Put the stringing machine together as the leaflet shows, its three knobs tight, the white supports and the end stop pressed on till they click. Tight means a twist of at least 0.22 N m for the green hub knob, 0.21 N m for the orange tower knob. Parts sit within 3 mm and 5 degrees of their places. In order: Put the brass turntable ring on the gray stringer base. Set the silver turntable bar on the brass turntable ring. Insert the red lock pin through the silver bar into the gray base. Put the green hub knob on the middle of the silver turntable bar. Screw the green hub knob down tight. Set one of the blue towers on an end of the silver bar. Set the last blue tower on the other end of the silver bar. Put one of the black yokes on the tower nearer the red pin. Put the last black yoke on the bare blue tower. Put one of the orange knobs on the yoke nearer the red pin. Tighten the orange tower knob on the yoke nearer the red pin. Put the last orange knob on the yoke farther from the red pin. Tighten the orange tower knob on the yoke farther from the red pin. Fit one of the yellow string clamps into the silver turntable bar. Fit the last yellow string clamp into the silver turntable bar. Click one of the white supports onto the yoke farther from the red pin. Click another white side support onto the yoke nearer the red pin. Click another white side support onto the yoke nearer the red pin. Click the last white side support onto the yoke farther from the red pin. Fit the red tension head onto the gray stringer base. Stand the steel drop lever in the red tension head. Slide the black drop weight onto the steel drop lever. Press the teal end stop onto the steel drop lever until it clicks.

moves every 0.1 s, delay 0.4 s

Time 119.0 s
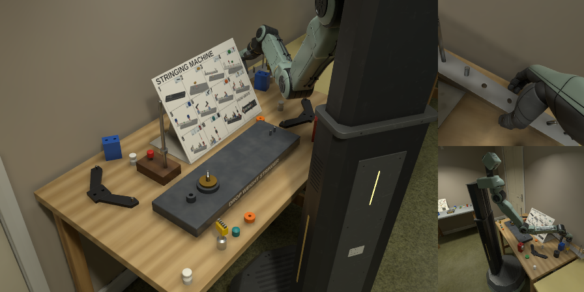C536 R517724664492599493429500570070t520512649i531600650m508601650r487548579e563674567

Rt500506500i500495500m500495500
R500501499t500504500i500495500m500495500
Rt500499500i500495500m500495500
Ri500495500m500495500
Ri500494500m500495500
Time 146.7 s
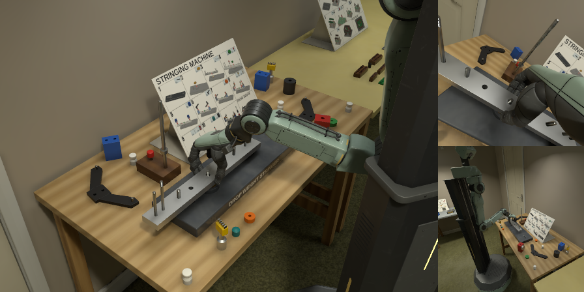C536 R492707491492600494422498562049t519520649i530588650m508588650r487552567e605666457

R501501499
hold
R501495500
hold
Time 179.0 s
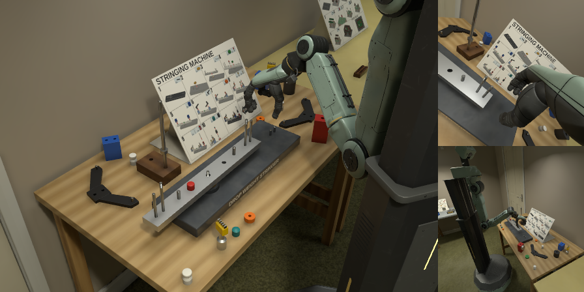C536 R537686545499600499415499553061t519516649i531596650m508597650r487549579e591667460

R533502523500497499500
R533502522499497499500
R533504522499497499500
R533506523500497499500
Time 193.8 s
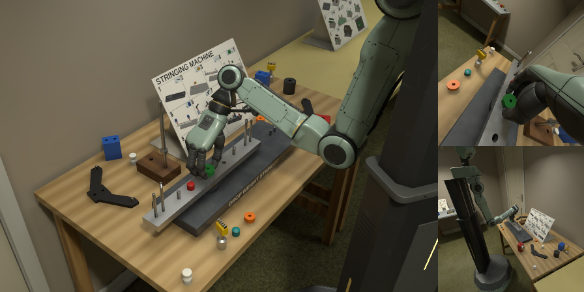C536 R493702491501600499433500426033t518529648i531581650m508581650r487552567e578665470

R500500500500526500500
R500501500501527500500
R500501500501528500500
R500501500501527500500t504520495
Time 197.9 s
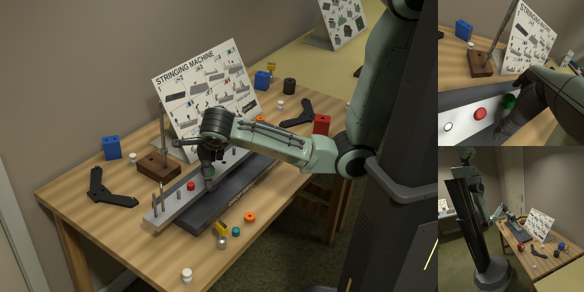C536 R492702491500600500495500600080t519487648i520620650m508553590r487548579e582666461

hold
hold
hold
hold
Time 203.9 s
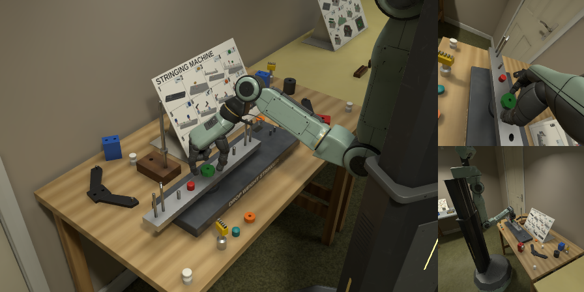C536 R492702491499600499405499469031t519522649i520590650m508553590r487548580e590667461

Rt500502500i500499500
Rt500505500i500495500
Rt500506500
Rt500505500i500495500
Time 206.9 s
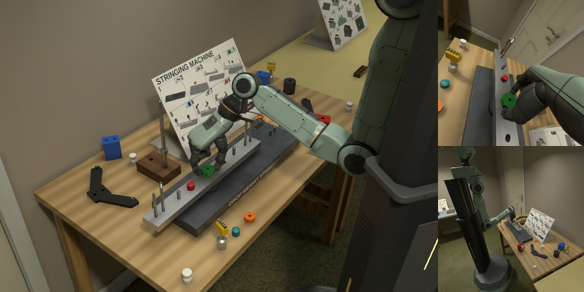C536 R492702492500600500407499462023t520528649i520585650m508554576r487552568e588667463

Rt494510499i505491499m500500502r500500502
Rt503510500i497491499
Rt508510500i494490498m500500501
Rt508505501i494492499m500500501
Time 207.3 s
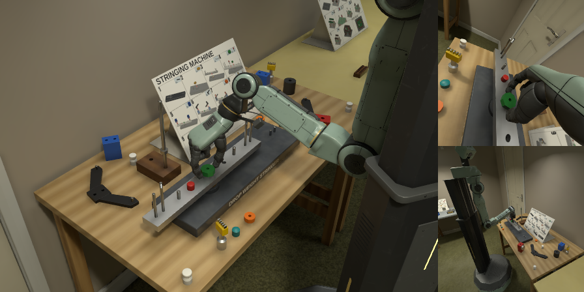C536 R493702492500600500408499462021t502528649i537584650m508554580r487551571e588667463

Rt508503500i494494498
Rt509502500i493495498r500500501
Rt510502499i492495498
Rt511502499i491495498
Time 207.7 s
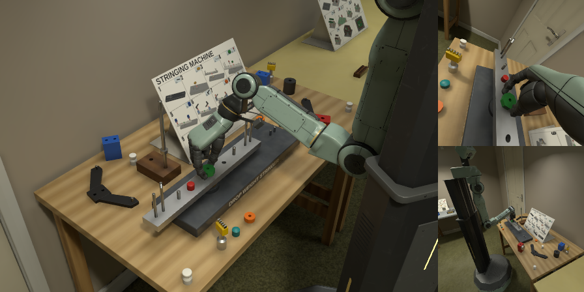C536 R492702491500600500408499462006t498540649i542576650m508554582r487551573e588667463

Rt512502499i490495498m500500501
Rt513504499i490494498
Rt512506498i491493498
Rt510507498i493492498
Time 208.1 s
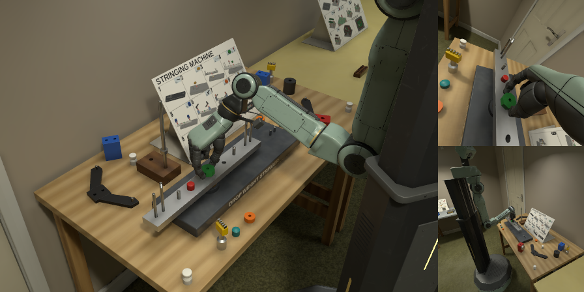C536 R492702491500600499408499462011t504536649i537579651m508554583r486551574e588667463

Rt504498500i495501500
Rt502496500i498504500
Rt501495500i500505500
Rt495496500i505503500
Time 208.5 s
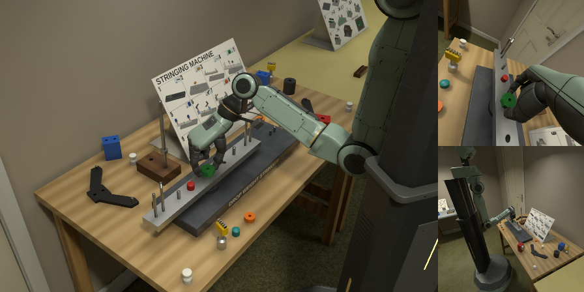C536 R492702492499600499408499462019t515530649i524584651m508554584r486551574e588667463

Rt486501500i513499500
Rt480507500i519493500
Rt482511499i518489499
Rt490511499i509490499
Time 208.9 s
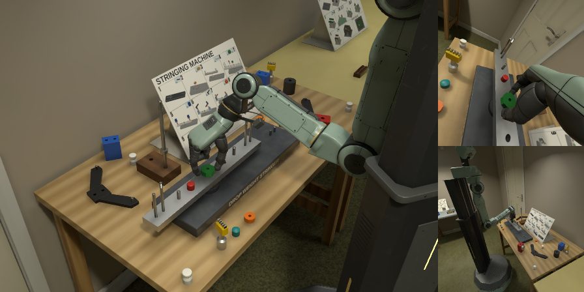C536 R493702492500600500408499462026t519525649i520588650m508554584r486551574e588667463

Rt500510500i500491499
Rt507510500i495491499
Rt508509500i494490498
Rt507504500i494493498
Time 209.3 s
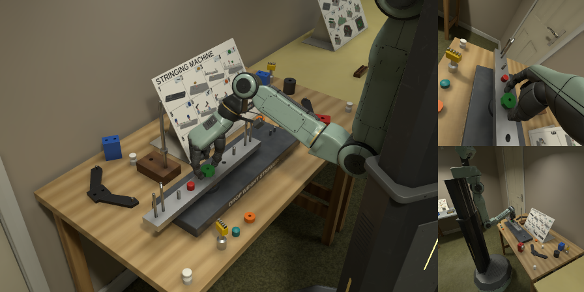C536 R493702492500600500408499462018t499531649i541582650m508554584r486551574e588667463

Rt508503500i493494498
Rt510501500i492495498
Rt512501499i491496498
Rt513502499i490495498
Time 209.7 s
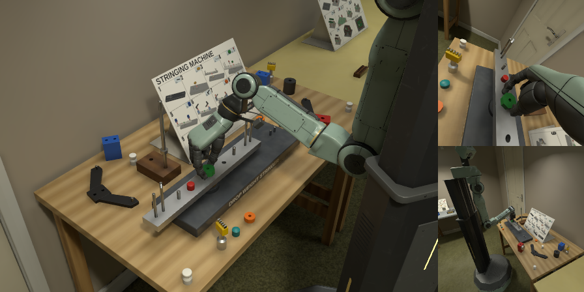C536 R492702491500600500407499462006t499540649i542576650m508554584r486551574e588667463

Rt514503499i490494498
Rt513505499i491493498
Rt511507498i492492498
Rt509508498
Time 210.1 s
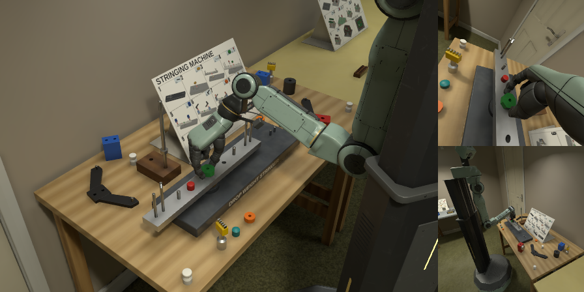C536 R492702491499600499408499462012t504535649i535580650m508554584r486551574e588667463

Rt503497500i497502500
Rt502494500i500505500
Rt498495500i502504500
Rt490498500i510501500
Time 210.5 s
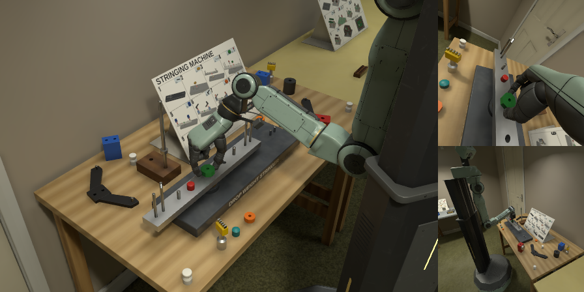C536 R492702492499600499408499462020t517530649i521584650m508554584r486551574e588667463

Rt482504500i517495500
Rt480510500i519490500
Rt487511499i513490499
Rt497511499i504491499
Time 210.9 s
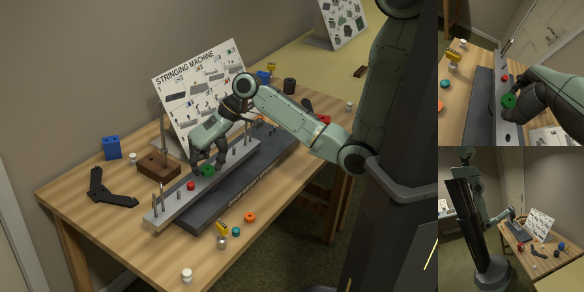C536 R493702492500600500408499462027t518525649i522588650m508554584r486551574e588667463

Rt505510500i497491499
Rt507510500i493490498
Rt507504501i494493499
Rt507503500i494494498
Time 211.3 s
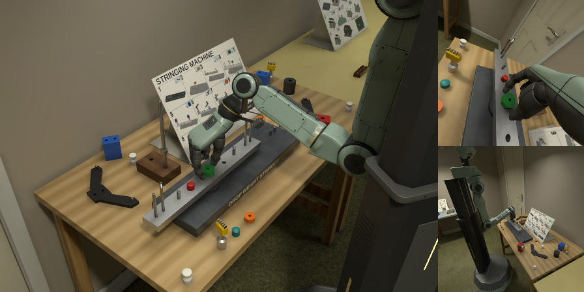C536 R493702492500600500408499462015t497533649i542579650m508554584r486551574e588667463

Rt509502500i494495498
Rt510502499i492496498
Rt512501499i490496498
Rt513502499i489495498
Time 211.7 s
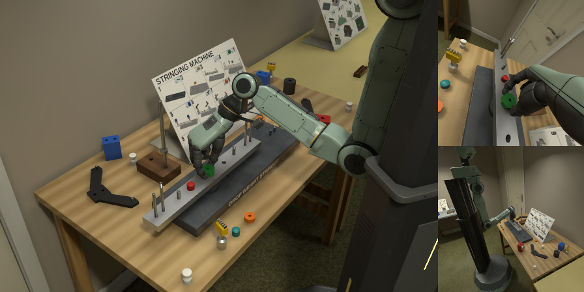C536 R492702491500600499408499462006t499540649i541576650m508554584r486551574e588667463

Rt513504499i490494498
Rt512506498i492493498
Rt510508498i494492498
Rt504498500i496501500
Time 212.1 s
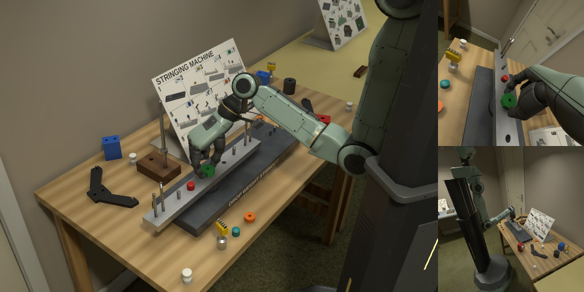C536 R492702491500600499408499462014t506534649i534581650m508554584r486551574e588667463

Rt501496500i498504500
Rt500495500i501505500
Rt494497500i507502500
Rt485502500i515498500
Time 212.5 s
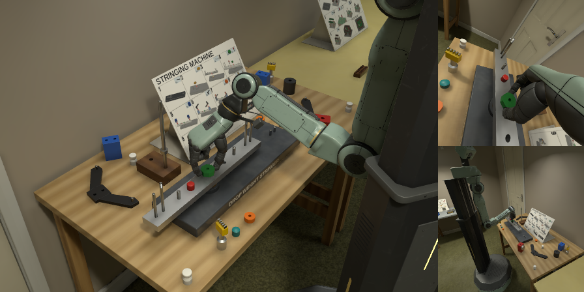C536 R492702492500600499408499462020t518529649i521584650m508554584r486551574e588667463

Rt479508500i519492500
Rt482511499i516490500
Rt492511499i507490499
Rt503511500i499491499
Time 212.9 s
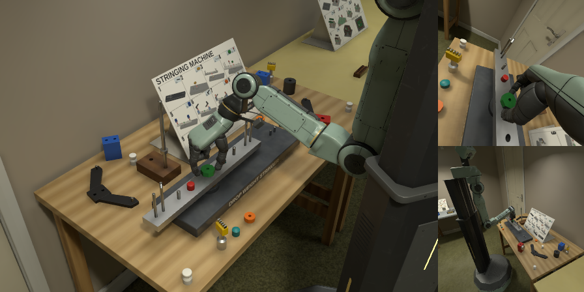C536 R493702492500600500408499462027t518525649i522588650m508554584r486551574e588667463

Rt508510500i494490498
Rt509506501i494492499
Rt508504500i494493498
Rt508503500i493494498
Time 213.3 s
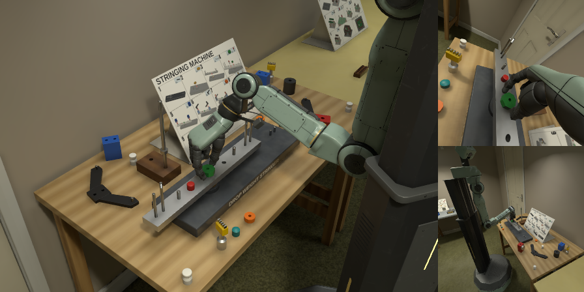C536 R493702492500600500408499462012t495535648i543578650m508554584r486551574e588667463

Rt510502500i492495498
Rt511501499i490495498
Rt513502499i490495498
Rt513503498i490494497
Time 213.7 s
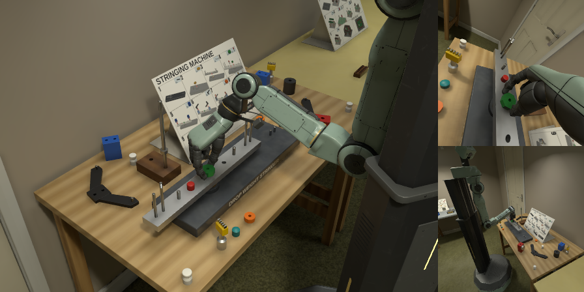C536 R492702491500600499408499462007t500539649i541577651m508554584r486551574e588667463

Rt512505498i491493498
R501500500t510506498i493492498
Rt505498500i495500500
Rt502495500i498503500
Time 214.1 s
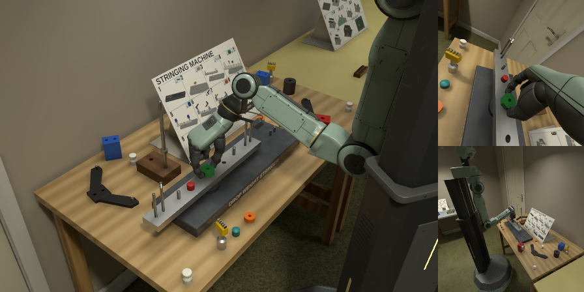C536 R492702492499600499408499462016t510533649i530583651m508554584r486551574e588667463

Rt501494500i500504500
Rt496496500i503503500
Rt488500500i511500500
Rt481506500i518494500
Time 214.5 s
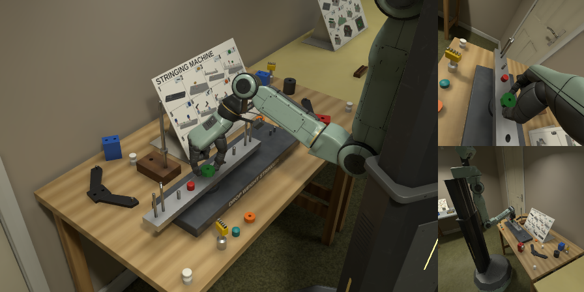C536 R492702492499600499408499462020t519530649i521585650m508554584r486551574e588667463

Rt481510500i519490500
Rt488511499i511490499
Rt499510500i502491499
Rt506510500i495490499
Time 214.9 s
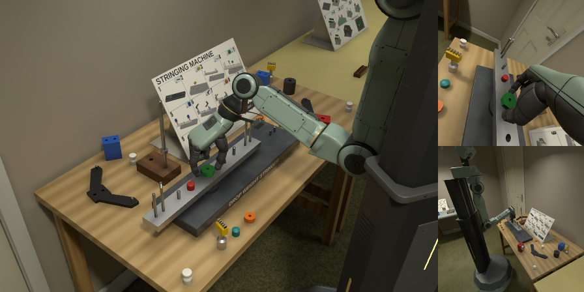C536 R493702492500600500408499462027t514525649i525588650m508554584r486551574e588667463

Rt508509500i494490499
Rt507504500i494493498
Rt508503500i494494498
Rt509502500i493496498
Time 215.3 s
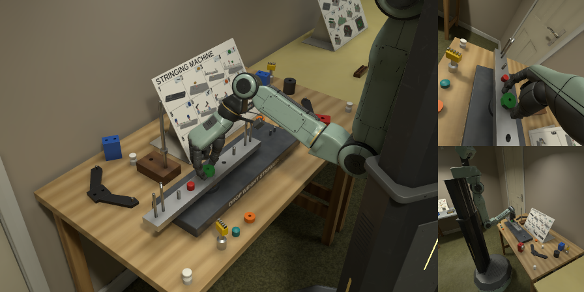C536 R493702492500600500408499462008t497538649i543576650m508554584r486551574e588667463

Rt511502500i492496498
Rt512502499i490496498
Rt513503499i489495498
Rt514505498i490494498
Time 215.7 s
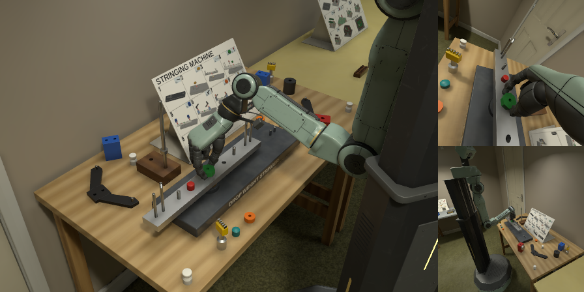C536 R492702491500600499408499462007t500538649i540576650m508554584r486551574e588667463

Rt512507498i492492498
Rt510508498i495492498
Rt504498500i497502500
Rt502495500i499505500
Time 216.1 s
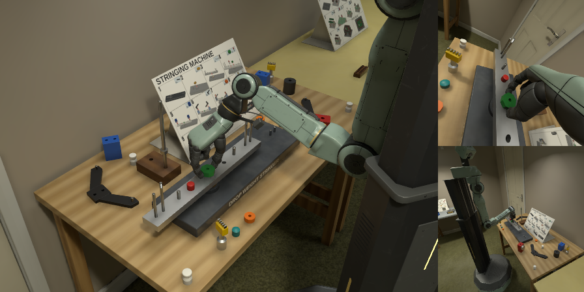C536 R492702492499600499408499462018t511531649i528583651m508554584r486551574e588667463

Rt499495500i501504500
Rt492498500i508501500
Rt483503500i516496500
Rt479509500i519491500
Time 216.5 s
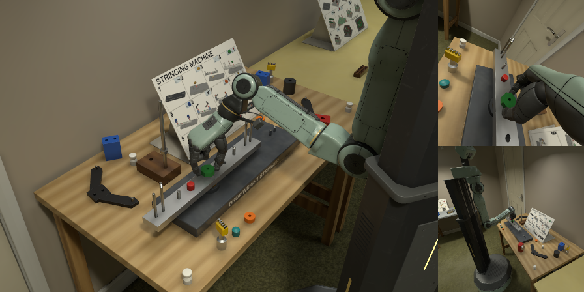C536 R492702492499600499408499462021t519529649i520585650m508554584r486551574e588667463

Rt484511499i514490500
Rt495511499i506491499
Rt504511500i498491499
Rt508510500i494490498
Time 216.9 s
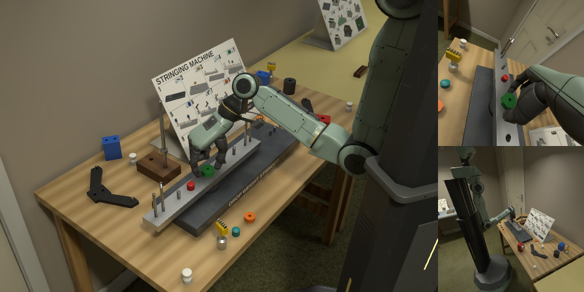C536 R493702492500600500408499462026t510525649i530587650m508554584r486551574e588667463

Rt508505501i494492499
Rt507503500i494494498
Rt508502500i493495498
Rt510502499i492495497
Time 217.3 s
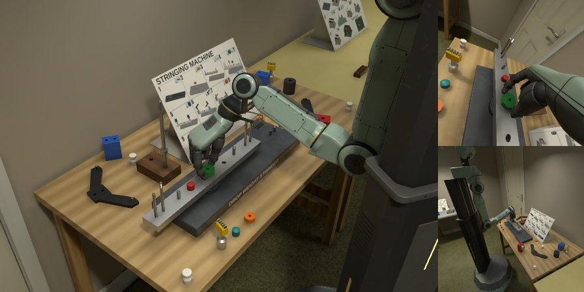C536 R492702491500600500408499462006t498540649i542575650m508554584r486551574e588667463

Rt512501499i491496498
Rt513502499i490495498
Rt513503498i490494498
Rt512505498i491493498
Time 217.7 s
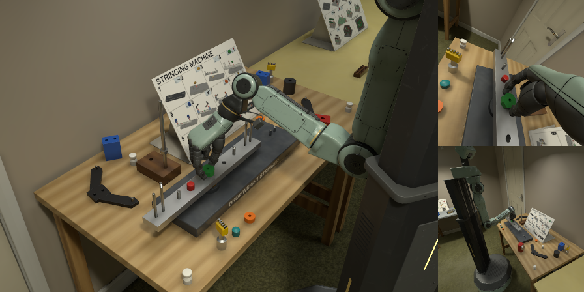C536 R492702491500600499408499462009t502538649i538578650m508554584r486551574e588667463

Rt510507498i493492498
Rt504498500i495501500
Rt502496500i498504500
Rt501495500i500505500
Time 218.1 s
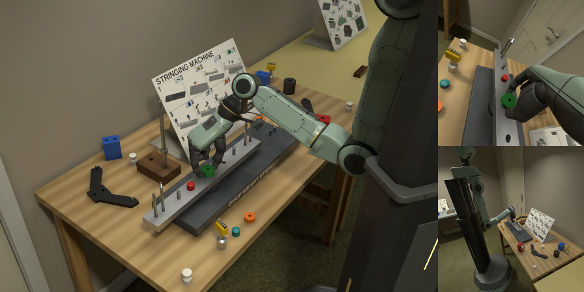C536 R492702492500600499408499462018t512531649i528583650m508554584r486551574e588667463

Rt495496500i505503500
Rt486501500i513499500
Rt480507500i519493500
Rt482511500i518489500
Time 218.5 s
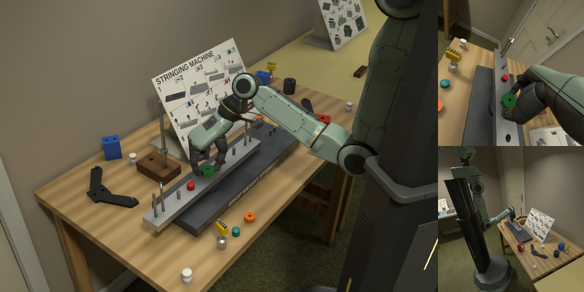C536 R493702492500600500408499462024t519527649i520587650m508554584r486551574e588667463

Rt490511499i509490499
Rt500510500i500491499
Rt507510500i495491498
Rt508509500i494490498
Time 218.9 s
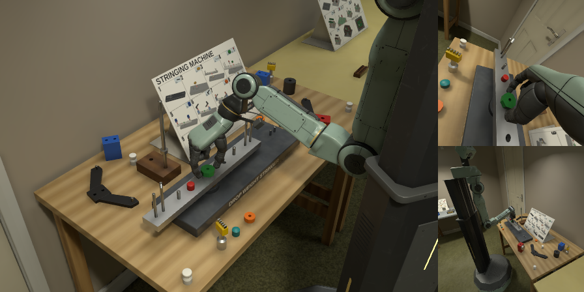C536 R493702492500600500408499462024t505527649i534586650m508554584r486551574e588667463

Rt507504501i494493499
Rt508502500i493494498
Rt510502500i492495498
Rt512501499i491495498
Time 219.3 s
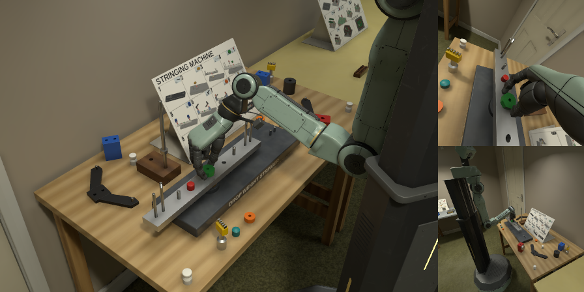C536 R492702491500600500408499462006t498539649i542576650m508554584r486551574e588667463

Rt513502499i490495498
Rt514503499i490494498
Rt513505499i491493498
Rt511506498i492492498
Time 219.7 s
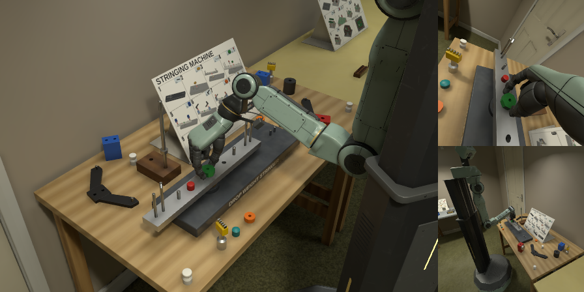C536 R492702491500600499408499462010t502537649i538579650m508554584r486551574e588667463

R501500500t509508498
Rt503497500i497502500
Rt501494500i499505500
Rt498495500i502504500
